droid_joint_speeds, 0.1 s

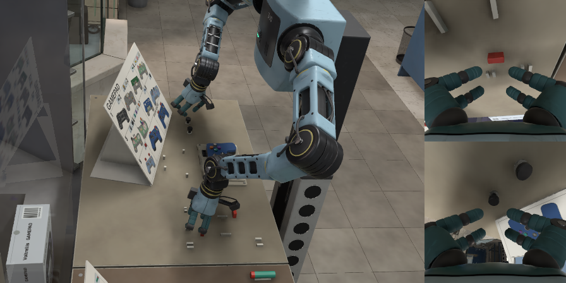R joints 35 60 -94 125 19 -81 43, 283 -250 44, 21 -26 -94, 77 64 0, 31, tips 19 -24 109, 19 23 109, -19 23 109, -19 -23 109. L joints 25 76 -79 119 33 -45 -38, 307 299 28, 21 -5 -98, 22 97 0, 36, tips 19 26 110, 19 -26 110, -19 -26 110, -19 26 110. Torso joints 891. Base. Camera 520 1326 1069, -18 -79 -58, -98 13 12

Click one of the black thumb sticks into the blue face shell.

[-0.02, 0.00, 0.00, -0.06, -0.01, 0.06, -0.01, 0.72, 0.000, 0.000, 0.000, 0.000, 0.000, 0.000, 0.000, 0.000, 0.000, 0.000, 0.000, 0.000, -0.01, -0.05, 0.03, -0.03, 0.01, -0.10, 0.16, 0.68, 0.000, 0.000, 0.000, 0.000, 0.000, 0.000, 0.000, 0.000, 0.000, 0.000, 0.000, 0.000, 0.000, 0.000, 0.000, 0.00]
